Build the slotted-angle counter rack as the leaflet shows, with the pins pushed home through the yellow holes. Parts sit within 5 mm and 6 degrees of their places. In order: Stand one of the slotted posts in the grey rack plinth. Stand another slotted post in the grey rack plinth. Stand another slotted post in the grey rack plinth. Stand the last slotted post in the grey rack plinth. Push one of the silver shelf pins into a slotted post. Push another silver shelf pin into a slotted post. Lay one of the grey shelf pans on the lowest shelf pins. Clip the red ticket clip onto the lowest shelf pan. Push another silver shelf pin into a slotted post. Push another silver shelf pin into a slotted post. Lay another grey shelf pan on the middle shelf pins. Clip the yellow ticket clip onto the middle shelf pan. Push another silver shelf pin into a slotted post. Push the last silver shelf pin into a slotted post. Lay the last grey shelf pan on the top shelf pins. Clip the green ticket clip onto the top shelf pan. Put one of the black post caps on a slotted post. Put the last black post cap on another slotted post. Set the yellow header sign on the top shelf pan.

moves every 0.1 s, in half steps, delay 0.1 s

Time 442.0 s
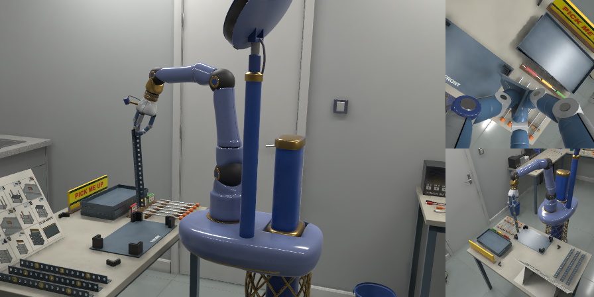C511 R410584738465593508523501597000t500491646i505503645m495503646e498523686

R502516510501520499500
R503508503503510500500
R501502499501504501500
hold
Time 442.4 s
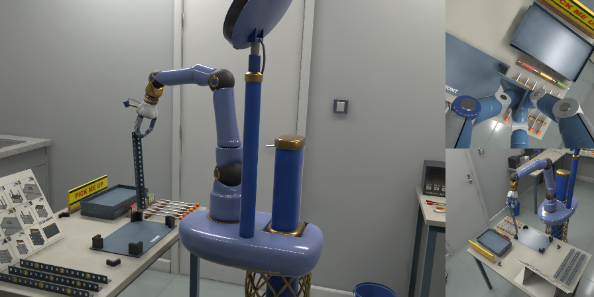C511 R410586740466593512532500595000t500491646i505503645m495503646e498523685

R500498500
hold
R499500501
R494502503
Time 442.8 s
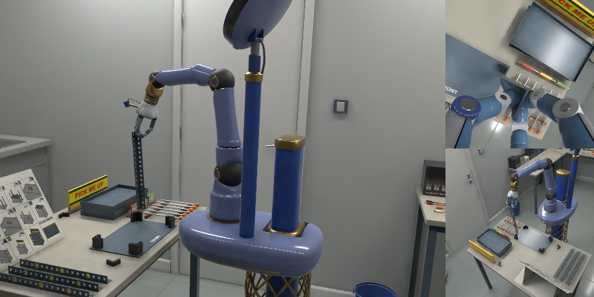C511 R410586740466593512533500594000t500491646i505503645m495503646e498523685

R489504503
R486504503
R487504505
R489504503
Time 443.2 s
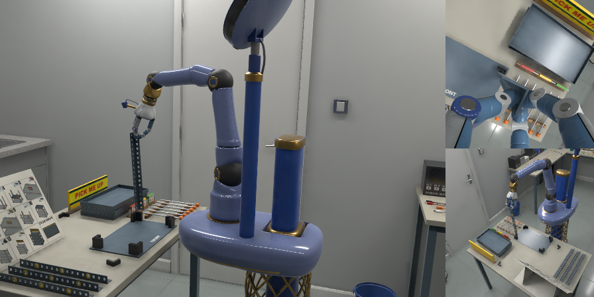C511 R408587741466593512533500594000t500491646i505503645m495503646e497524687

R489504503
R487504505
R490504505
R492502503
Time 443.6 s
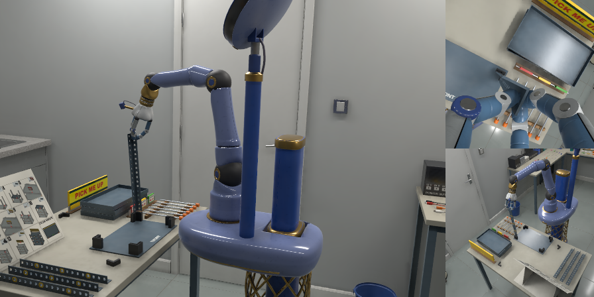C511 R405589742466593512533500594000t500491646i505503645m495503646e495524690

R496500502499502501500
hold
R501498499500500500500
R501498499
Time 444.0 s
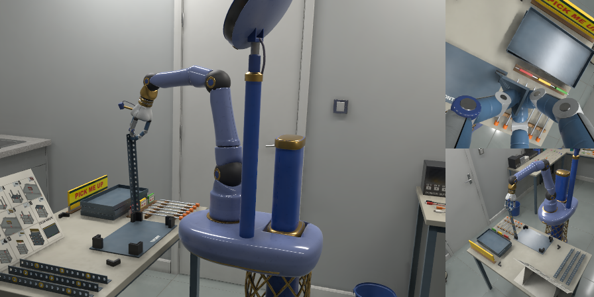C511 R404589742465593512534500594000t500491646i505503645m495503646e494524690

hold
hold
R500502500
R500506500
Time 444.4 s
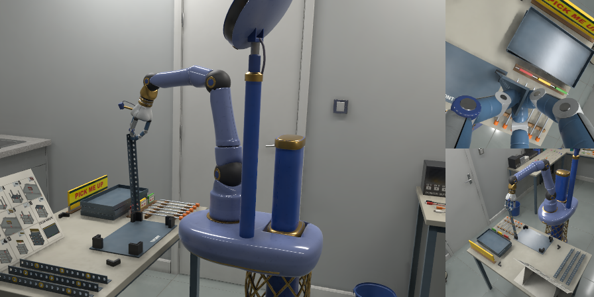C511 R404589742465593512533500594000t500491646i505503645m495503646e494524690

R500510500
R503512500
R504516498
R503522500m534480465
